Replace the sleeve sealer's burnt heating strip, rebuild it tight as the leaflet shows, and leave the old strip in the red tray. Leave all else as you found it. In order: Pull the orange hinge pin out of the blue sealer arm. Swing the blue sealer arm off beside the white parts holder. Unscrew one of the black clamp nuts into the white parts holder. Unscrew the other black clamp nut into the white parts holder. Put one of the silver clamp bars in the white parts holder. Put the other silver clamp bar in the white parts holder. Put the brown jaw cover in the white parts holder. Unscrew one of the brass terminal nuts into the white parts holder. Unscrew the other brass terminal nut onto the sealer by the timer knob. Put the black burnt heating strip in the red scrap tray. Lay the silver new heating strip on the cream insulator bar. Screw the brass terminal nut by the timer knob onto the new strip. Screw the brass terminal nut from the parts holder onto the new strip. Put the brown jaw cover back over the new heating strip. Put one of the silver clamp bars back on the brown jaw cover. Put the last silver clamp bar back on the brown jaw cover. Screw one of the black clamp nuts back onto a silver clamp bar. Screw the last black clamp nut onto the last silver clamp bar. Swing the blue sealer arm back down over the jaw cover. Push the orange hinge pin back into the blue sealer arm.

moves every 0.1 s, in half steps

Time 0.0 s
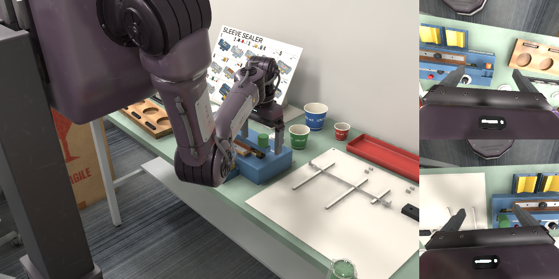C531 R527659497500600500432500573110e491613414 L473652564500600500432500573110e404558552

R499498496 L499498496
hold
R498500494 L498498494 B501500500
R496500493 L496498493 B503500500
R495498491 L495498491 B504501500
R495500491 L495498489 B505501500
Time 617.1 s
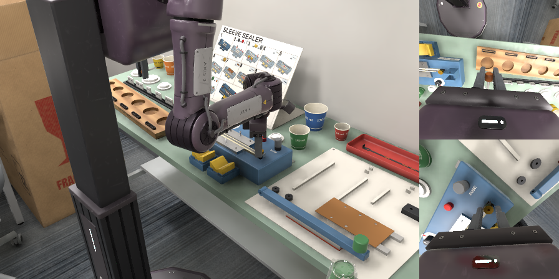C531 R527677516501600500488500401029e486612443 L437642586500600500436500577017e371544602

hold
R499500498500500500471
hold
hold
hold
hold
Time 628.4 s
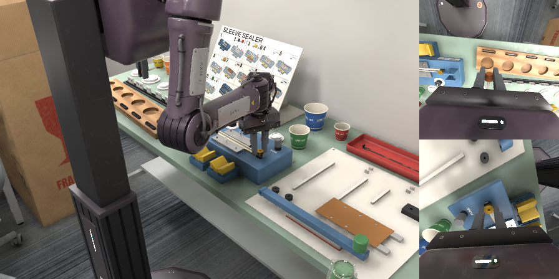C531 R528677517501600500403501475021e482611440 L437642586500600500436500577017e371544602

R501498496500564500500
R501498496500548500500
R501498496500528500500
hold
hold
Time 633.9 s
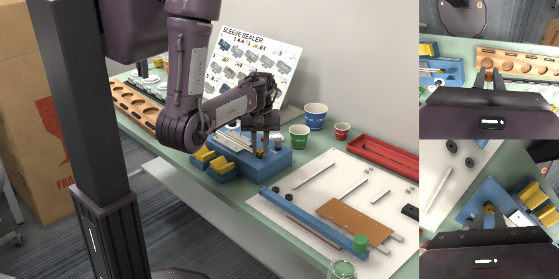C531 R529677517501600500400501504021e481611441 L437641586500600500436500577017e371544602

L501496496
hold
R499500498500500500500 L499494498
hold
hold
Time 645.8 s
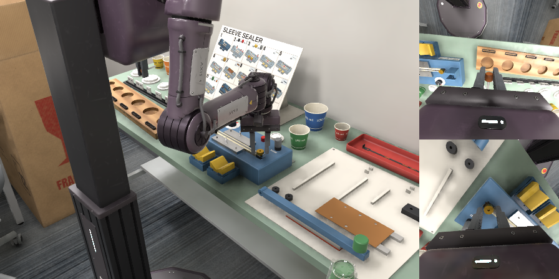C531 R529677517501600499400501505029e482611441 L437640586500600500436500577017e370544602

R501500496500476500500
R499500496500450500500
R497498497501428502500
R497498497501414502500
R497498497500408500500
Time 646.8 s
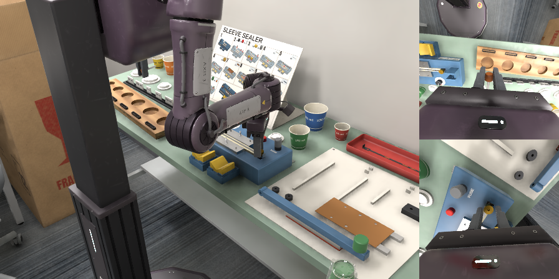C531 R527677516501600500479500402029e485612442 L437640586500600500436500577017e370544602

R499500496500468500500
R499498496500490500500
hold
R499500498
R499500498500502500471
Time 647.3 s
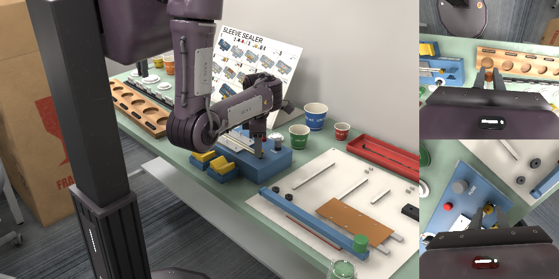C531 R527677515501600500488500401029e486612443 L437640586500600500436500577017e370544602

hold
hold
hold
hold
hold
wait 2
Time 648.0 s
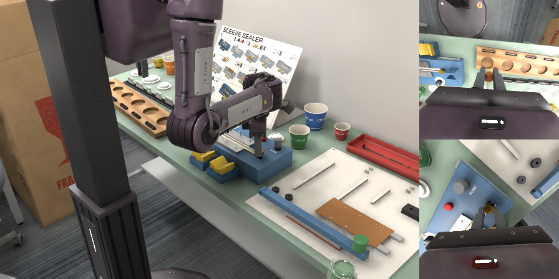C531 R527677516501600500488500401021e486612443 L437640586500600500436500577017e370544602

R501500496500518500500
R501500498500540500500
R502500499500558500500
R502500499500570500500
R503500497500576500500
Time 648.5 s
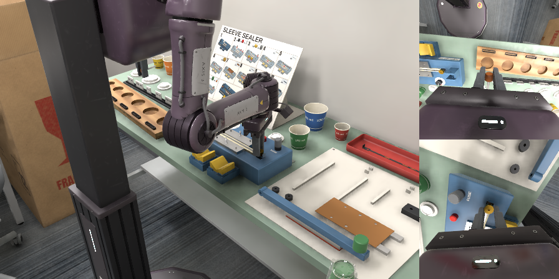C531 R527677516501600499456500410021e484612442 L436640586500600500436500577017e370544602

R503500497502576499500
R503500497502576499500
R503500497500576500500
R503500497500576500500
R503500497499572498500
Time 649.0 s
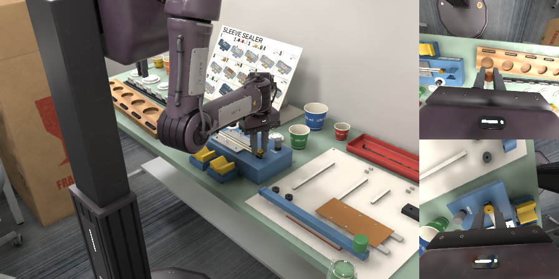C531 R528677517500600500405500469021e481611441 L437640586500600500436500577017e370544602

R503500495499562498500
R503500495500548500500
R501500496500526500500
R501500496500508500500
hold
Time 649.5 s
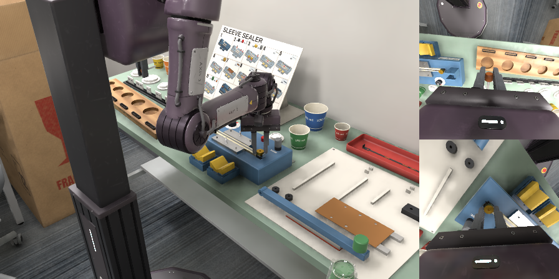C531 R529677517501600499400501505021e481611441 L437640586500600500436500577017e370544602

hold
R501500496500498500514
R501500496500498500508
hold
R499500496
hold
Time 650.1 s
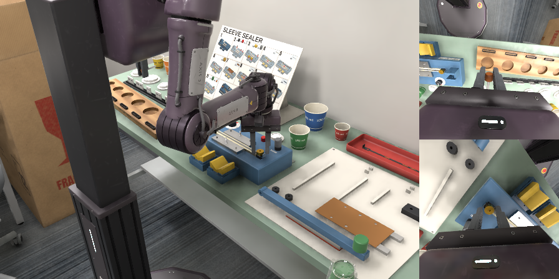C531 R529677516501600499400501505029e481611441 L437640586500600500436500577017e370544602

hold
hold
hold
hold
R499498498500476500500
R497498497500450500500
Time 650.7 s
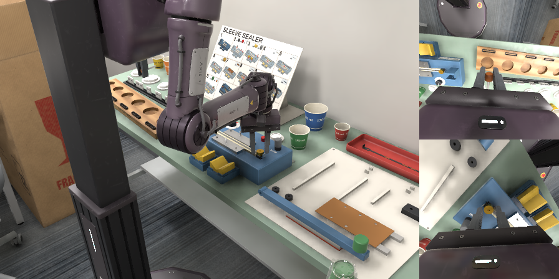C531 R528677517501600499400501492029e481611441 L437640586500600500436500577017e370544602

R497500497500430500500
R497500497500414500500
R498500494500408500500
R498500494501408502500
R496500495499408502500
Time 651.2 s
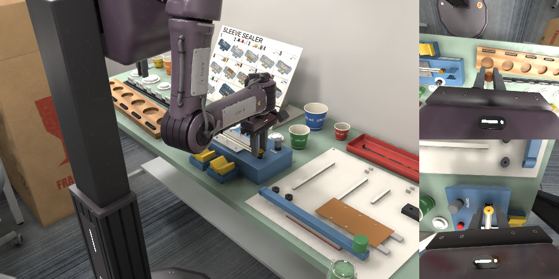C531 R528677516501600500432500427029e483611442 L437640586500600500436500577017e370544602

R496498495500410500500
R500498494500424500500
R500500494500442500500
R499500496500468500500
hold
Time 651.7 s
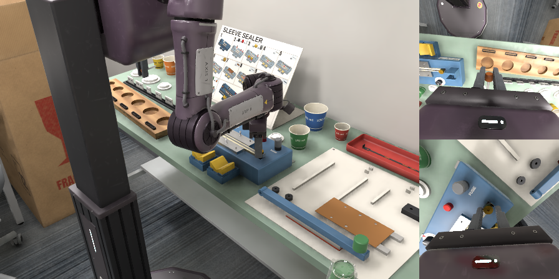C531 R527677515501600500488500401029e487612442 L437640586500600500436500577017e370544602

R499498498501500502500
hold
R499500498500500500500
hold
hold
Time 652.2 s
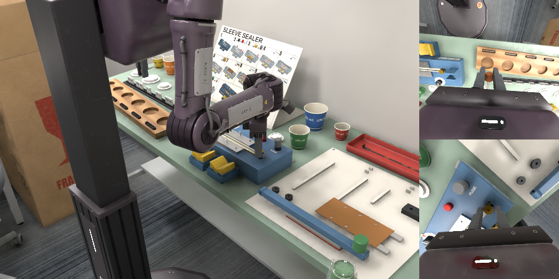C531 R527677515501600500488500401029e486612443 L437640586500600500436500577017e370544602

R499500498500500500471
hold
hold
hold
hold
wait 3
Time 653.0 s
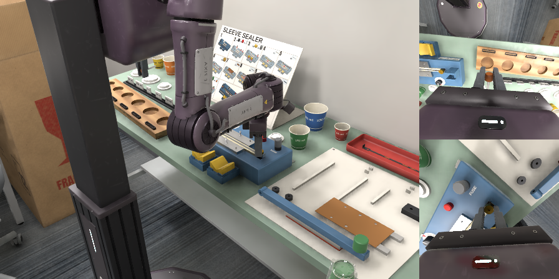C531 R527677516501600499488499401021e486612443 L437640586500600500436500577017e370544602

R499498498500520500500
R499500498500542500500
R500500500502558499500
R500500500502568499500
R502500499500574500500
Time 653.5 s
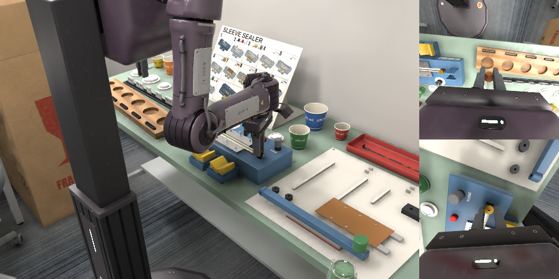C531 R527677516501600500456500410021e484612442 L437640586500600500436500577017e370544602

R502498499500576500500
R502498499500576500500
R504500499502576499500
R504500499502574499500
R503500497500572500500
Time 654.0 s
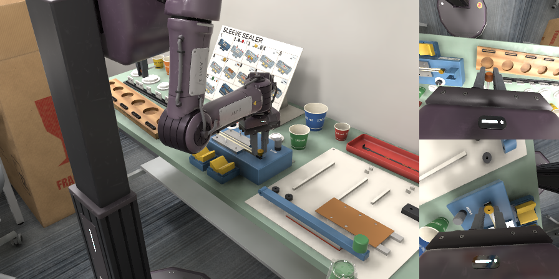C531 R528677517501600500405500469021e482611441 L437640586500600500436500577017e370544602

R503500497500562500500
R503498497499548498500
R501498498499526498500
hold
hold
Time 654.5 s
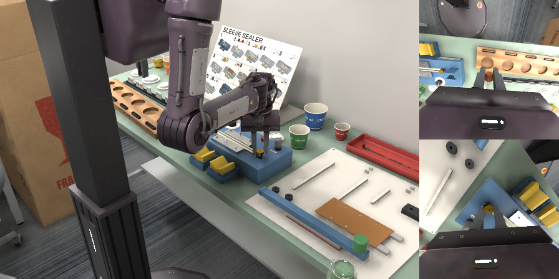C531 R529677517501600499400501505021e482611441 L437640586500600500436500577017e370544602

R501498498502500499515
R501498498502500499508
hold
hold
hold
hold
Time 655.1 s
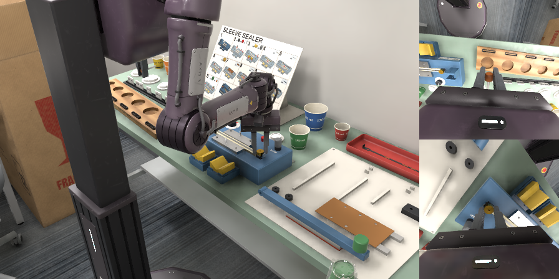C531 R529677517501600500400501506022e481611441 L437640586500600500436500577017e370544602

hold
hold
hold
hold
R497500497500476500500
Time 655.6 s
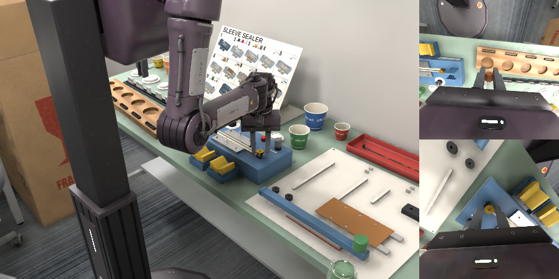C531 R529677517501600500400501503029e481611441 L437640586500600500436500577017e370544602

R495500497500448500500
R497500497498428501500
R496500495498414501500
R496500495501408502500
R496500495501408502500
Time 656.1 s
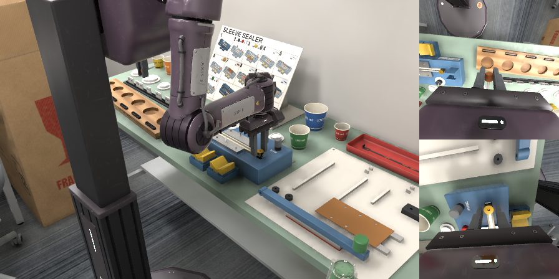C531 R528677516501600500426500433029e483611441 L437640586500600500436500577017e370544602

R496498495500408500500
R498498494500410500500e507502504
R500500494501424502500
R498500494501442502500
R499500496500468500500
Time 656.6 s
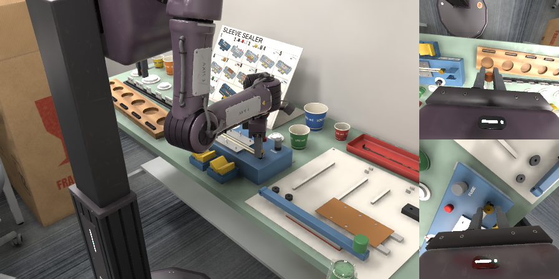C531 R527677516500600500486500401029e485612443 L437640586500600500436500577017e370544602

R499500498
hold
R499498498500500500500
R499498498500500500471
hold
hold
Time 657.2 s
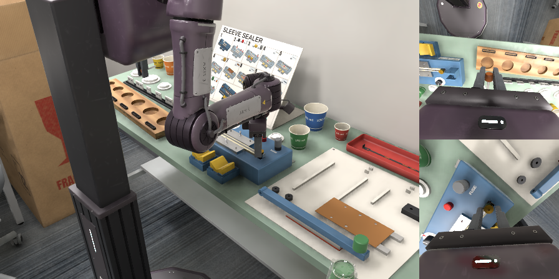C531 R527677516501600500488500401029e485612443 L437640586500600500436500577017e370544602

R501500498
hold
hold
hold
hold
R501500498500520500500
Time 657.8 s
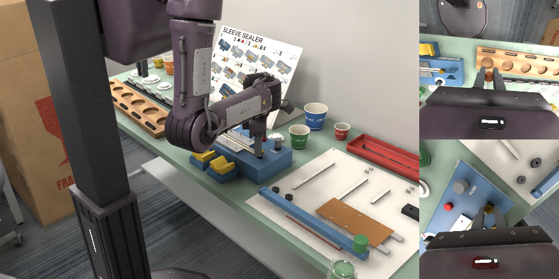C531 R527677516500600500488500401021e485612443 L437640586500600500436500577017e370544602

R502500499500540500500
R502500499500558500500
R502500499502570499500
R502500499502574499500
R504500499500574500500
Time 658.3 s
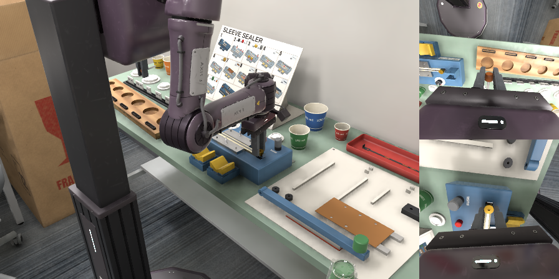C531 R527677516500600500437500422021e483612442 L437640586500600500436500577017e370544602

R504500499499574498500
R503500497499576498500
R503500497502576499500
R503500497502572499500
R503500495500562500500
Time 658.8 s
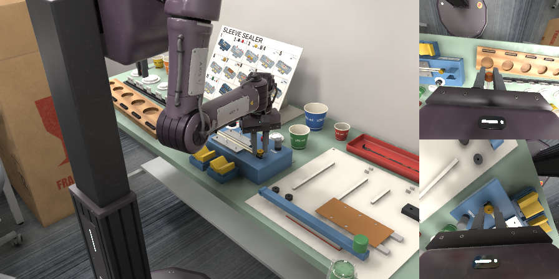C531 R528677517501600500401500488021e481611441 L437640586500600500436500577017e370544602

R503500495500548500500
R501500496500526500500
R501500496
hold
hold
R499500498500500500500 L499494496
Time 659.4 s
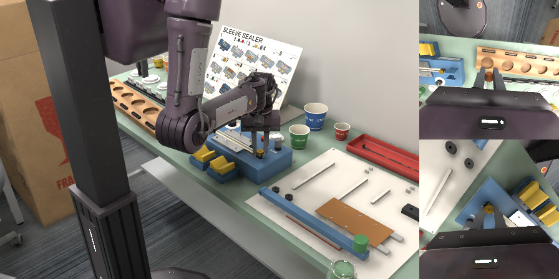C531 R529677517500600500400500506021e481611441 L437640586500600500436500577017e370544602

hold
hold
L501498498
R499500496500498500514
R501500496500500500508
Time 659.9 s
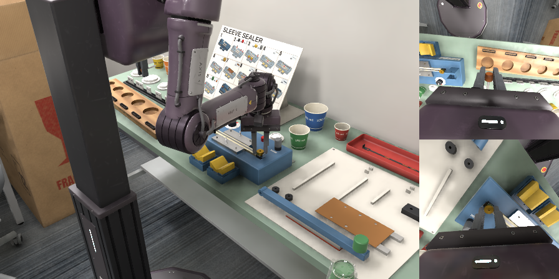C531 R529677517500600500400500506021e481611441 L437640586500600500436500577017e370544602

hold
hold
hold
R499498498
hold
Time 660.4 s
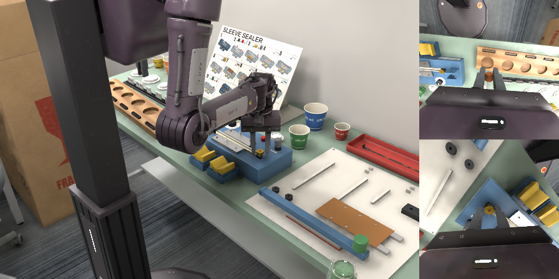C531 R529677516500600499400500506029e481611441 L437640586500600500436500577017e370544602

hold
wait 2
R499498498
R499492498500498500500
R499490498
hold
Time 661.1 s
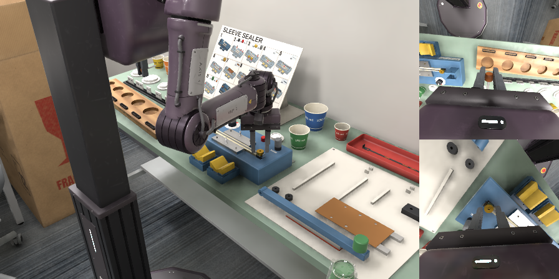C531 R529676517500600499400500505029e481611441 L437640586500600500436500577017e370544602

hold
hold
R499502496500476500500
R499504496500448500500
R499504496500428500500
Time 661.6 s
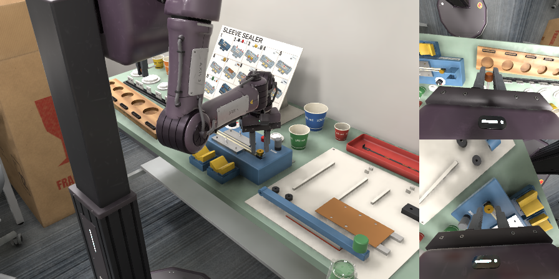C531 R528676517501600499401500486029e481611441 L437640586500600500436500577017e370544602

R496502495500414500500
R496500493500408500500
R496498493500408500500
R498498494501408502500
R498500494501410502500
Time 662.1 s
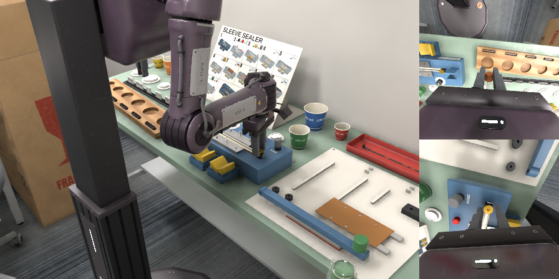C531 R527677516501600500454500411029e483612442 L437640586500600500436500577017e370544602

R499500496500424500500
R499500496500442500500
R499500496498468501500
hold
hold
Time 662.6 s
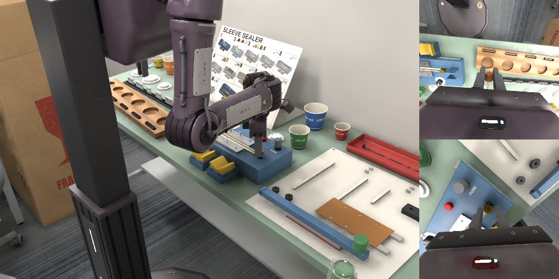C531 R527677516501600499488499401029e485612443 L437640586500600500436500577017e370544602

hold
hold
hold
R501504496
hold
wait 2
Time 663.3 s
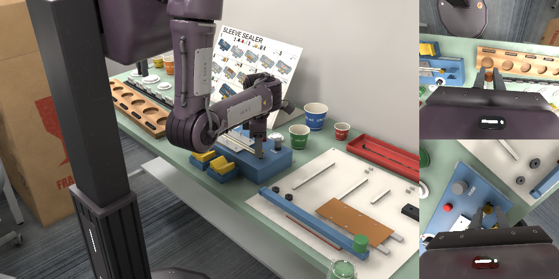C531 R527677515501600499488499401029e486612443 L437640586500600500436500577017e370544602

R499498498502500499471
hold
hold
R499500498
hold
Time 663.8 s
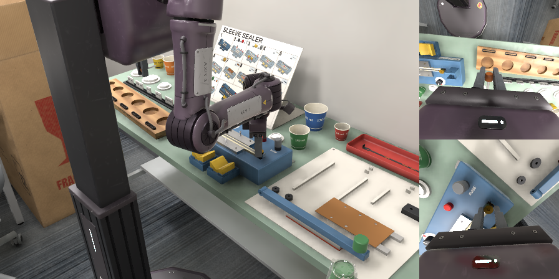C531 R527677516501600500488500401021e486612442 L437640586500600500436500577017e370544602

hold
hold
hold
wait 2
R499500496500518500500
R499500498500540500500
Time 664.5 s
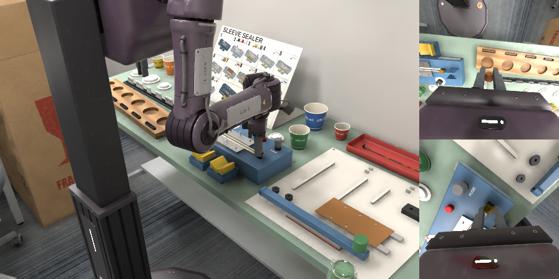C531 R527677516501600500483500402021e486612442 L437640586500600500436500577017e370544602

R501500498500558500500
R502500499500570500500
R502500499500576500500
R502500499500576500500
R502500499502576499500
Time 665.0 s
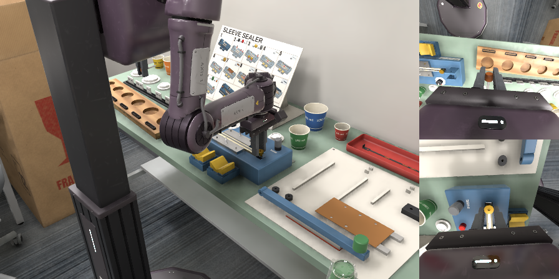C531 R528677517501600499422500438021e483611442 L437640586500600500436500577017e370544602

R503500497502574499500
R503500497500574500500
R503500497500574500500
R501500498500562500500
R501500498500546500500
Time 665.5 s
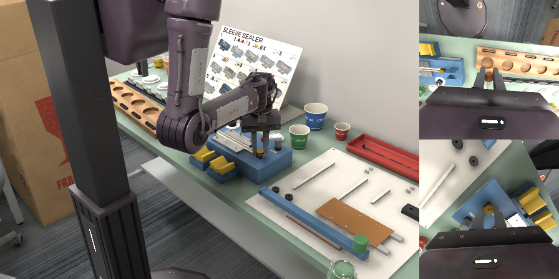C531 R529677517500600499400500498021e481611441 L437640586500600500436500577017e370544602

R501500496500526500500
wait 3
R499500496500500500515
R499500496500500500508
hold
hold
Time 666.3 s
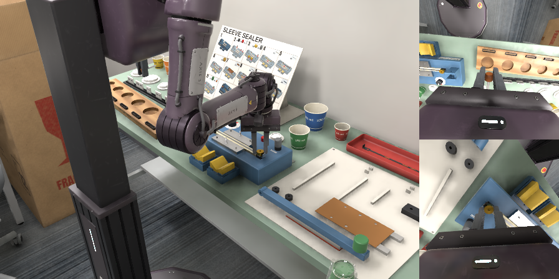C531 R529677517500600499400500506021e481611441 L437640586500600500436500577017e370544602

hold
hold
hold
hold
hold
R499498498500476500500
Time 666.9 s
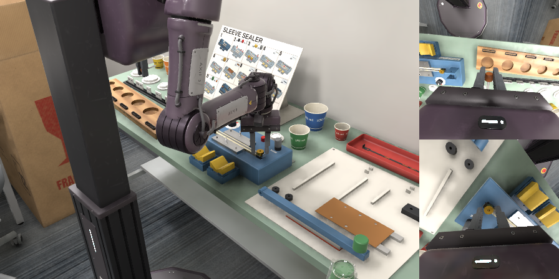C531 R529677516500600499400500506029e481611441 L437640586500600500436500577017e370544602

R499498498500448500500
R497500497500428500500
R496500495500414500500
R496498495500408500500
R496498495501408502500
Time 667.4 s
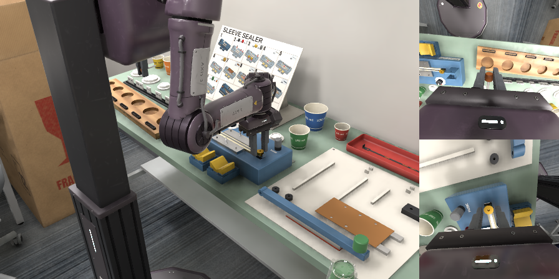C531 R528677516501600499420500440029e483611441 L437640586500600500436500577017e370544602

R498500494501408502500
R499500496500410500500
R499500496500424500500
R500498494501442502500
R498498494501468502500
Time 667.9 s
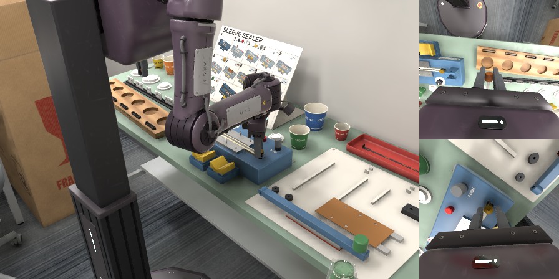C531 R527677516501600500479500402029e485612443 L437640586500600500436500577017e370544602

R499500498500490500500
R499500498
hold
R499498498500502500471
hold
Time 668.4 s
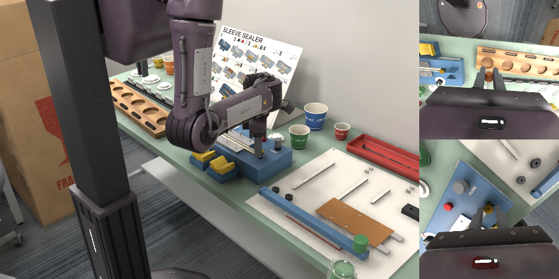C531 R527677516501600500488500401029e486612443 L437640586500600500436500577017e370544602

R501500498500500500500
hold
hold
hold
hold
hold
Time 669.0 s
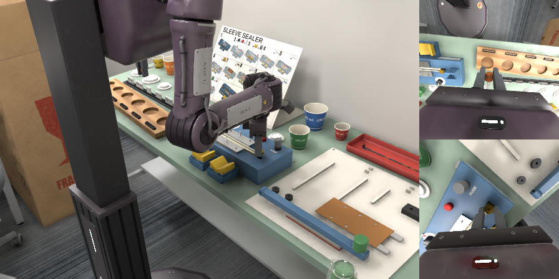C531 R527677516501600499488500401021e486612443 L437640586500600500436500577017e370544602

R499500496500520500500
R501498498500540500500
R501498498500558500500
R502500499502570499500
R502500499502574499500
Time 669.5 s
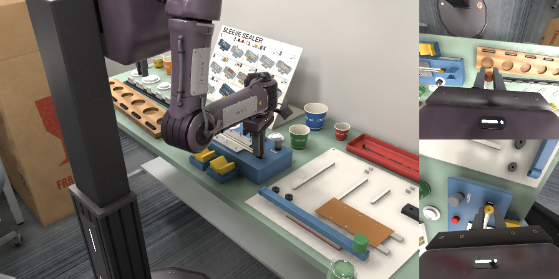C531 R528677516500600500443500418021e484612442 L437640586500600500436500577017e370544602

R502500499500576500500
R502500499500576500500
R501500498499576498500
R503500497499574498500
R503500497502572499500
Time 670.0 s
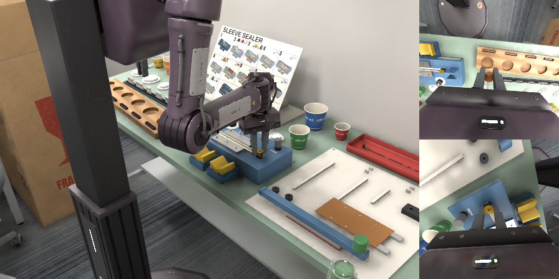C531 R528677517501600499403501476021e482611441 L437640586500600500436500577017e370544602

R503500497502562499500
R503498495500548500500
R501498496500526500500
R501498496
hold
